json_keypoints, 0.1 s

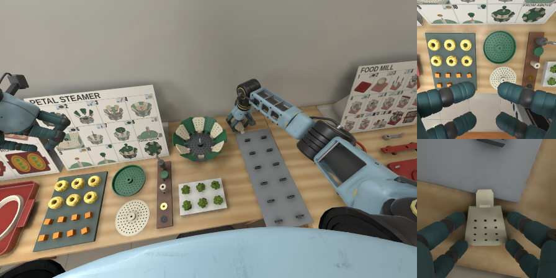R 580 -226 18, 5 1 -100, -28 96 0, 46, tips 19 -31 131, 19 31 131, -19 31 131, -19 -31 131. L 368 323 322, 0 0 -100, 0 -100 0, 20, tips 19 18 109, 19 -18 109, -19 -18 109, -19 18 109. Base. Head -9 57. Camera 123 -10 643, 53 -8 -84, -15 -99 0
{"right": {"points": [573.7, -227.2, 137.4, 588.9, -257.4, 17.6, 570.3, -194.1, 17.4], "thumb": [19.0, -31.1, 130.8], "index": [18.6, 31.0, 130.9], "middle": [-18.6, 30.8, 130.9], "ring": [-18.6, -30.9, 131.0]}, "left": {"points": [368.0, 322.6, 441.7, 367.7, 302.7, 321.7, 367.7, 342.5, 321.7], "thumb": [18.6, 17.8, 108.9], "index": [18.6, -18.1, 109.2], "middle": [-18.6, -18.1, 109.2], "ring": [-18.6, 17.7, 109.2]}, "base": [0.0, 0.0, 0.000], "head": [-0.152, 0.998]}

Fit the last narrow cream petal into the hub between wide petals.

{"right": {"points": [562.7, -230.4, 137.8, 586.9, -255.5, 19.0, 569.8, -197.2, 18.8], "thumb": [19.0, -26.1, 130.8], "index": [18.6, 26.0, 130.9], "middle": [-18.6, 25.8, 130.9], "ring": [-18.6, -25.9, 131.0]}, "left": {"points": [368.0, 322.7, 441.7, 367.8, 302.9, 321.6, 367.8, 342.7, 321.7], "thumb": [18.6, 18.0, 109.0], "index": [18.6, -18.4, 109.3], "middle": [-18.6, -18.4, 109.3], "ring": [-18.6, 18.2, 109.6]}, "base": [-0.1, 0.2, 0.000], "head": [-0.150, 0.998]}
